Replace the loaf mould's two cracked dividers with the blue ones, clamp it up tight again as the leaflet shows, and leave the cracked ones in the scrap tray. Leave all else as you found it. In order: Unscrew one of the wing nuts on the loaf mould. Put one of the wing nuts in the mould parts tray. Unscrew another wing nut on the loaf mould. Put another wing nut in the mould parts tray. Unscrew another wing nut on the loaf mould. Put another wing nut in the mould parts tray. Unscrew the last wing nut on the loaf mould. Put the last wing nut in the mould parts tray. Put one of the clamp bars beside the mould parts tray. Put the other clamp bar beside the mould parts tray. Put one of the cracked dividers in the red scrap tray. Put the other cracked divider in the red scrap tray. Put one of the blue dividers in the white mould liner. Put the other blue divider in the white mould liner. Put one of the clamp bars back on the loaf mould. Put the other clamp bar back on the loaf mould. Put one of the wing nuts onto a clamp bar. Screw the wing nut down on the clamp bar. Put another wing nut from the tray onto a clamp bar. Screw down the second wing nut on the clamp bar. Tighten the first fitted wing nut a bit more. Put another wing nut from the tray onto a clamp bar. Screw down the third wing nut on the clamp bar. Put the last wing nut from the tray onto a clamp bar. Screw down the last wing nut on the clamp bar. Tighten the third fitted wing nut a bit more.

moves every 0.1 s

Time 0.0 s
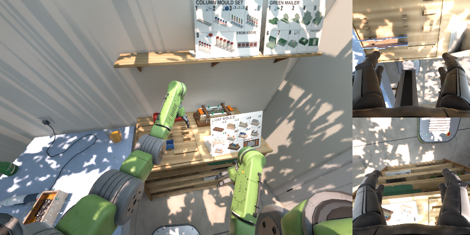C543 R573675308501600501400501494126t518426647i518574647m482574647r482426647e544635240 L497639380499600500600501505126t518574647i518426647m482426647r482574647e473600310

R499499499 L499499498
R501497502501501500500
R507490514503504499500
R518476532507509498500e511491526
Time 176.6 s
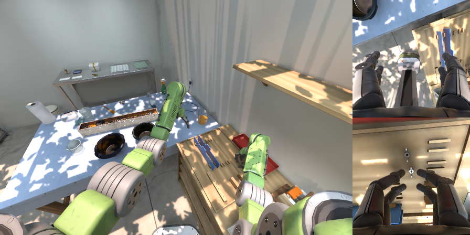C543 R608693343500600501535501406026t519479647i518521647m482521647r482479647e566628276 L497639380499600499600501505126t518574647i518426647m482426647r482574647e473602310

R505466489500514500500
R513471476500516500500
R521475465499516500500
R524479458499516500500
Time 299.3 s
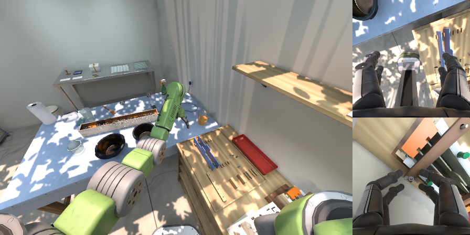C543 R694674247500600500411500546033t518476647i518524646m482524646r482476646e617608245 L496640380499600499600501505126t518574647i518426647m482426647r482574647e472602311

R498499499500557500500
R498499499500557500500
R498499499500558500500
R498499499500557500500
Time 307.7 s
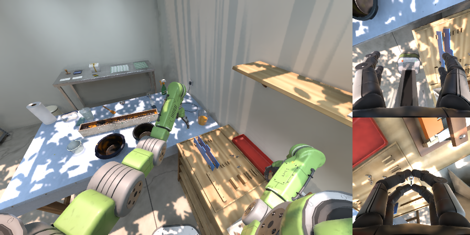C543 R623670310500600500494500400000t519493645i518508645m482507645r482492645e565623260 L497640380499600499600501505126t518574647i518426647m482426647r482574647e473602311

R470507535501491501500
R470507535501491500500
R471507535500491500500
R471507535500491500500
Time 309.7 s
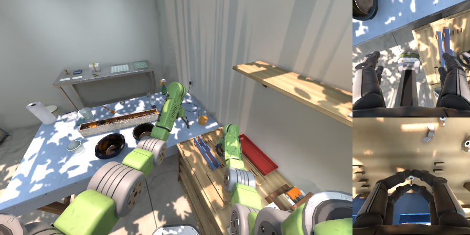C543 R580700365500600500540501408000t519493645i518508645m482507645r482492645e559627291 L497640380499600500600501505126t518574647i518426647m482426647r482574647e473602310

R500511499
R500509499500500500500
hold
hold
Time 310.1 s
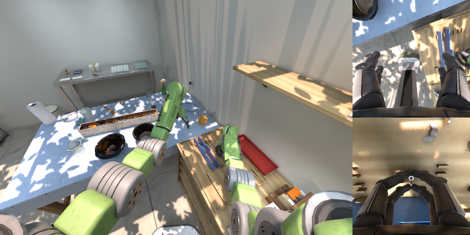C543 R580704365500600500540500408000t519493645i518508645m482507645r482492645e559628291 L497640380499600499600501505126t518574647i518426647m482426647r482574647e473602310

R499499498
R499499498
Rt499506497i501491496m501492497r501509496
hold
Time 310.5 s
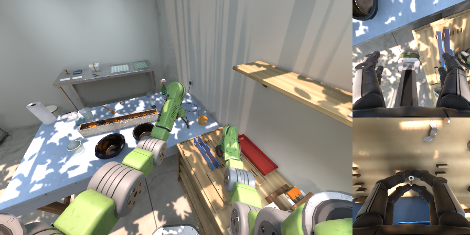C543 R580704365500600500540501408000t518494645i518508645m482507645r482492645e559628291 L497640380499600499600501505126t518574647i518426647m482426647r482574647e473602310

hold
R500498499
hold
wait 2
R499500498
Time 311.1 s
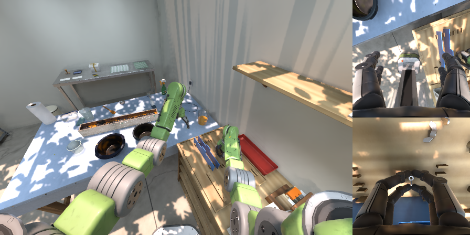C543 R580704365500600500540501408000t518494645i518508645m482507645r482492645e559628291 L497640380499600499600501505126t518574647i518426647m482426647r482574647e473602310

R499501498
R499501499
R499501499
R499501499
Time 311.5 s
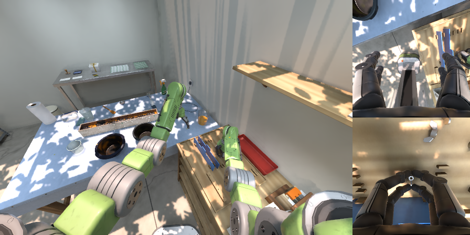C543 R580704366500600500540501408000t518494645i518508645m482507645r482492645e559628291 L497640380499600499600501505126t518574647i518426647m482426647r482574647e473602310

R499502498
R500502499
R499502499
R499501499
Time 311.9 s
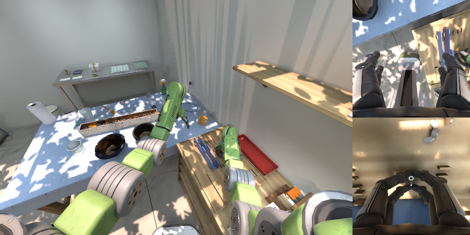C543 R580706366500600500540501408000t518494645i518508645m482507645r482492645e559628292 L497640380499600499600501505126t518574647i518426647m482426647r482574647e473602310

R499502498
R499502498
R499498499
R499497499
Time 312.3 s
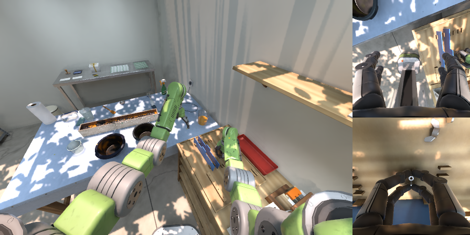C543 R580706366500600500540501408000t518494645i518508645m482507645r482492645e559628292 L497640380499600499600501505126t518574647i518426647m482426647r482574647e473602310

hold
hold
hold
hold
R499498498t500505498r501508496
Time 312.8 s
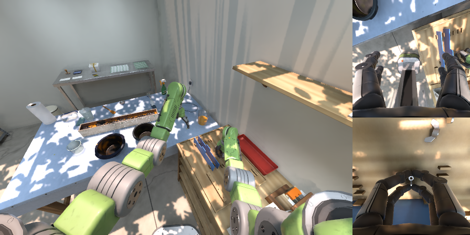C543 R580706366500600500540501408000t518494645i518508645m482507645r482492645e559628292 L497640380499600499600501505126t518574647i518426647m482426647r482574647e473602310

R499498498t500502499i500496498m500497498r500504498
R499498498t500499500i500501500m500501500r500499500
hold
Rt500499500i500502500m500502500r500498500
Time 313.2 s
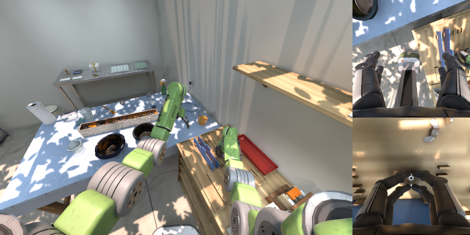C543 R580706365500600500540501408001t518492645i518509645m482508645r482491645e559628291 L497640380499600499600501505126t518574647i518426647m482426647r482574647e473602310

Rt500498500i500502500m500502500r500498500
Rt500496500i500504500m500504500r500496500
Rt500493501i500506501m500507501r500494501
Rt500493501i500506501m500507501r500494501
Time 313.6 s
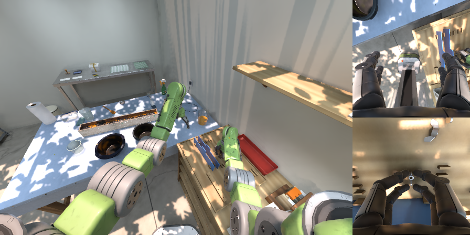C543 R580706365500600500540501408009t518488646i518513646m482512645r482487646e559628291 L497640380499600499600501505126t518574647i518426647m482426647r482574647e473602310

Rt500495501m500506501r500495501
Rt500497501
Ri500502500
Rt500499500
R499495499r500499500
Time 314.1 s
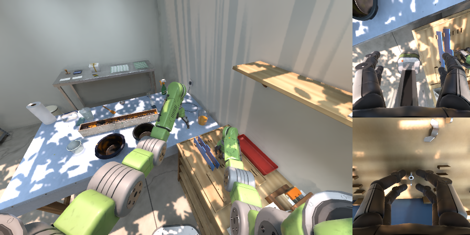C543 R580706365500600500540501408019t518483647i518518646m482517646r482483646e559628291 L497640380499600499600501505126t518574647i518426647m482426647r482574647e473602310

R499490499
R499483499
R499477498
R499481499
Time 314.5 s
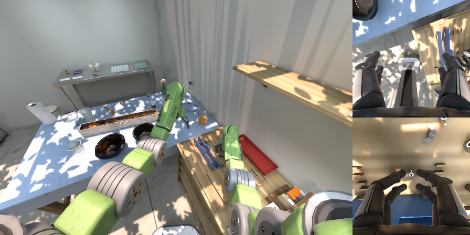C543 R580700365500600501540501408020t518482647i518518646m482517646r482482647e559628290 L497640380499600499600501505126t518574647i518426647m482426647r482574647e473602310

R499491499
hold
hold
hold
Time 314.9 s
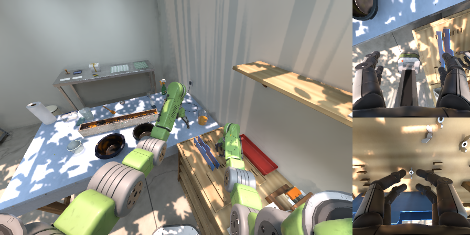C543 R580698366500600501540501408020t518482647i518518646m482517646r482482647e559627291 L497640380499600499600501505126t518574647i518426647m482426647r482574647e473602310

R500490498t500498500i500501500m500502500r500499500e500504501 Le500503502
R500478497t500493500i500507500m500508500r500493500
R502468495t500490500i500510500m500510500r500490500
R505464494
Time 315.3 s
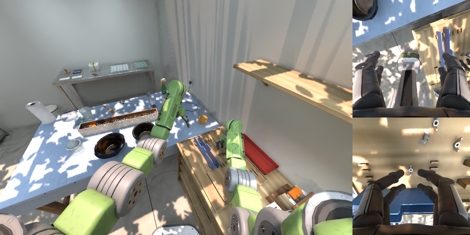C543 R581688365500600501540501408031t518476647i518523646m482523646r482477647e559625289 L497638380499600500600501505126t518574647i518426647m482426647r482574647e473601311

R510471488
R515477484
R521482478
R526484473
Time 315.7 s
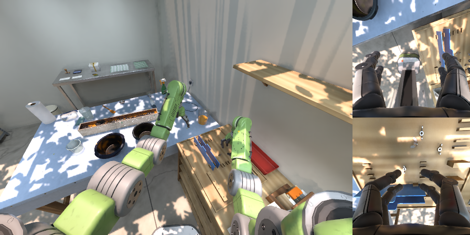C543 R587678359500600501540501408040t518472647i518528646m482527646r482472647e561623285 L497638380499600499600501505126t518574647i518426647m482426647r482574647e473601311

R531486467
R534487463499499500500
R536489461
R537490460
